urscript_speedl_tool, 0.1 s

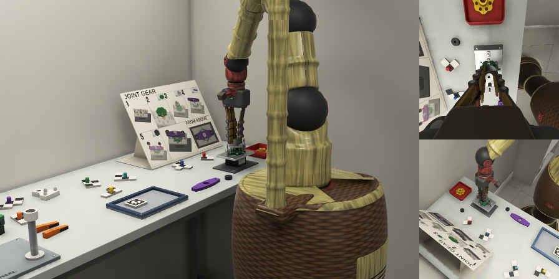R 89 493 1935, 0 100 0, 79 0 -62, 18. Camera 599, 0 25 97, 100 1 0

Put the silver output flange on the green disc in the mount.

speedl(in_tool([-0.002, 0.001, 0.005, 0.00, 0.00, 0.00]), a=5)
rq_move(238)
